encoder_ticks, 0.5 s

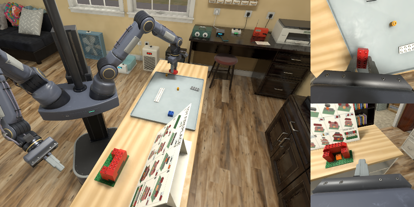R joints -19 41 -20 108 -66 -32 32, 578 -45 127, 61 59 -53, 69 -72 0, 0. L joints 94 25 -15 80 14 57 -80, -53 684 87, 0 0 -100, 55 -84 0, 31. Torso joints 530. Base. Camera 1012 210 765, -72 22 -66, 29 96 0
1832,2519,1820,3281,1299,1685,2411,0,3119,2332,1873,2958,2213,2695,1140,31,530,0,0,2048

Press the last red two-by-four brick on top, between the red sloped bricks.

1831,2519,1820,3280,1299,1685,2411,1,2986,2180,1891,3183,2119,2607,1198,0,530,0,0,2048
